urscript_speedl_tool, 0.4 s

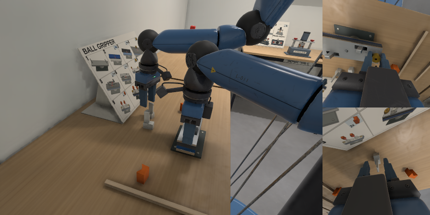R -32 352 618, 0 100 0, 54 0 84, 42. L 100 334 396, 0 100 -1, -29 -1 -96, 25. Base. Camera 426, 3 52 85, 100 -6 0

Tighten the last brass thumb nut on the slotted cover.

speedl(in_tool([0.000, 0.000, 0.000, 0.00, 0.00, 0.00]), a=5) # right
rq_move(140) # right
speedl(in_tool([0.001, 0.000, 0.000, 0.00, 0.00, 0.01]), a=5) # left
rq_move(140) # left
set_base([0.000, 0.000, 0.000])
